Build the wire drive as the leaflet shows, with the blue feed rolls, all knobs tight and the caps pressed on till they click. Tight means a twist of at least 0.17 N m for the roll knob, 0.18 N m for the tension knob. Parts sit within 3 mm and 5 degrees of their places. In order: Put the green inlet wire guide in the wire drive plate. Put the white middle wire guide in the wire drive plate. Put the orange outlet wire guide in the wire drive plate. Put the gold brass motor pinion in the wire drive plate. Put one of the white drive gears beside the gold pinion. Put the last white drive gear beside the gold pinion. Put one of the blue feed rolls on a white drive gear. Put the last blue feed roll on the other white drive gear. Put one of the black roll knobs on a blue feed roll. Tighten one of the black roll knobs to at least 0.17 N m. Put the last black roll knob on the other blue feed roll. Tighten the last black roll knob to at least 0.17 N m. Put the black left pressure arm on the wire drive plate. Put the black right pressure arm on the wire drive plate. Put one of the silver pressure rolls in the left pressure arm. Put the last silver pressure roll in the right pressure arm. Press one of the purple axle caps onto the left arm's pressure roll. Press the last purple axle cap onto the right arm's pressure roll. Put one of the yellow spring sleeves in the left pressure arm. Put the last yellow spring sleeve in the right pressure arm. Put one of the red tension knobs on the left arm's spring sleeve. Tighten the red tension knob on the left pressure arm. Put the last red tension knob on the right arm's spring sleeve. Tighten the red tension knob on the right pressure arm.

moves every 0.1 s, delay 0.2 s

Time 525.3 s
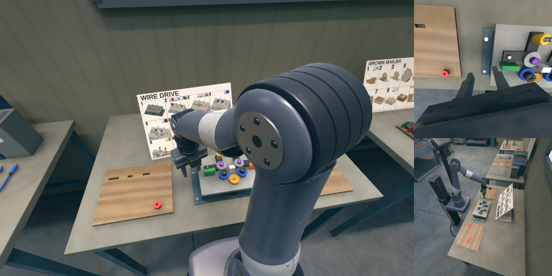C546 R480641342501600500583499556043e518530288 E490546

R456515472499482501500
R462517478500487501500
R472519484500493501500
R482519489
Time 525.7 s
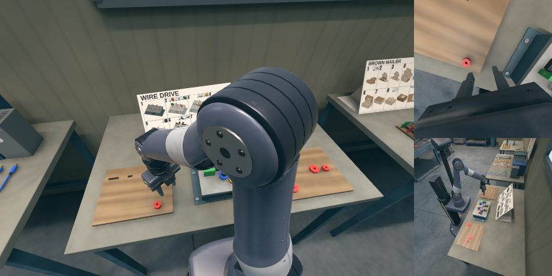C546 R460647330500600500564500577043e508533289 E490546

R492515494499499501500
R498511498
R501506500500500500500
R501501500
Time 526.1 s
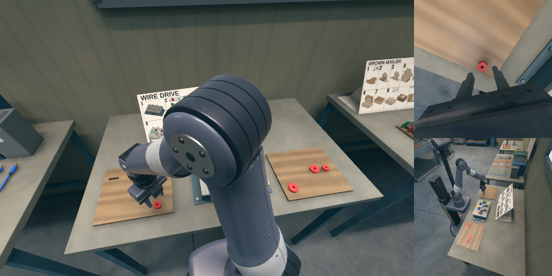C546 R453654325500600500560500580043e502535292 E490546

hold
hold
R501503500500493500500
R501506499500484500500
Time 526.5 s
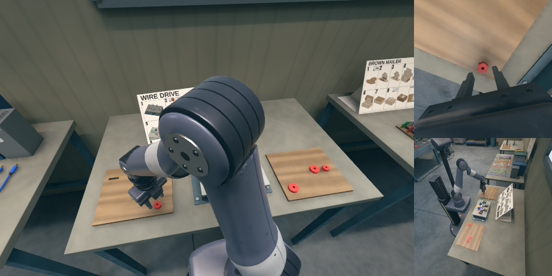C546 R453655325500600500560500580043e501536292 E490546

R502508499500478500500
R502508499500474500500
R501509499500473501500
R501510499500476501500
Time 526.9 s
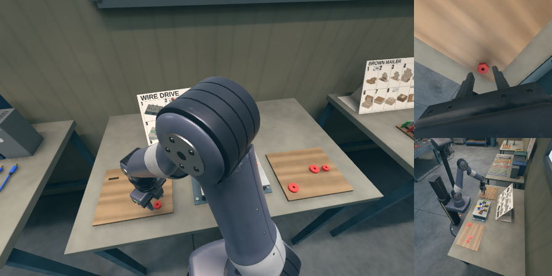C546 R453658325501600500538500592043e499537293 E490546

R501513500500486500500
R501514501
R501510500
R501505500500500500460
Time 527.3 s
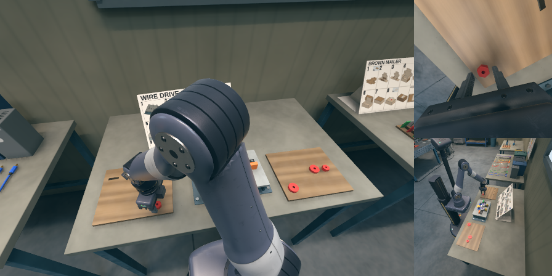C546 R453664325500600500511500599043e496539295 E490546

R501502500500500500460
R501500500500500500460
hold
hold
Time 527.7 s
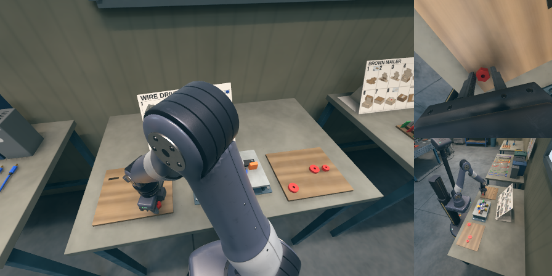C546 R453666325500600500511500599029e495539296 E490546

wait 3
R501494500
R503487501
R510477506500498501500
R518470512500494500500
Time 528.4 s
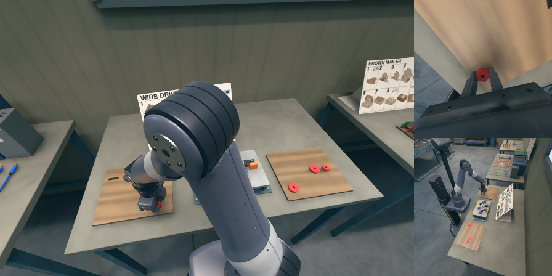C546 R453664325500600500511500599028e497538295 E490546

R529468520500483500500
R538469527500470500500
R545473531500463500500
R548477532501459499500
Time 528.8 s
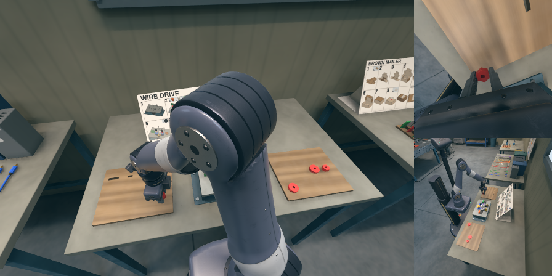C546 R463652332499600500493500600028e510533292 E490546

R548478533501458499500
R547478535501457499500
R546478536500458499500
R545478536500459499500
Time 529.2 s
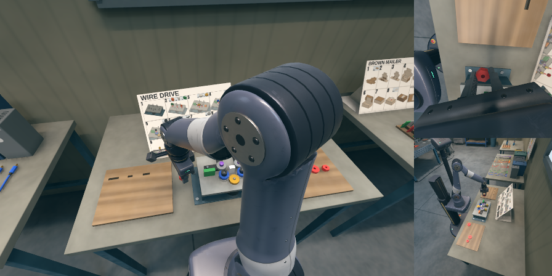C546 R483641346499600500437500577028e520530290 E490546

R544481534501460499500
R541485530501464499500
R535492526500474499500
R528499521500484500500
